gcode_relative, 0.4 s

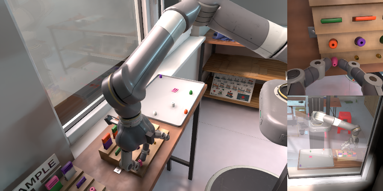R 490 368 45, -1 -5 -100, -17 -98 5, 11, tips 0 -19 176, 30 117 163, 0 15 178, -30 117 163. Camera 271 692 552, 40 -72 -56, -90 -44 -8

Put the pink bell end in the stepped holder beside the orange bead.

G91 G1 X0.1 Y0.1 Z-3.0 A0.0 B0.0 C0.0 S0.0
